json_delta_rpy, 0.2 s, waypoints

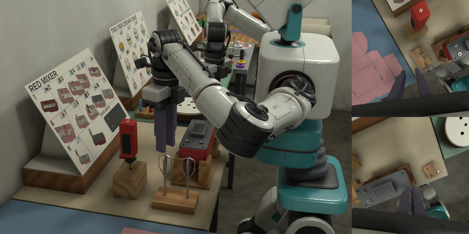R 285 -40 994, 0 -1 -100, -51 -86 0, 8. L 348 331 1047, 0 0 -100, -35 -94 0, 30. Base. Camera 114 1247 1549, 20 -89 -41, -97 -23 1

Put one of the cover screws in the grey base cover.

{"right": {"position": {"x": -0.6, "y": 5.5, "z": -5.2}, "rotation": {"roll": 0.4, "pitch": 0.0, "yaw": -0.1}, "grip": 0.00}, "left": {"position": {"x": 0.0, "y": -0.1, "z": 0.4}}}
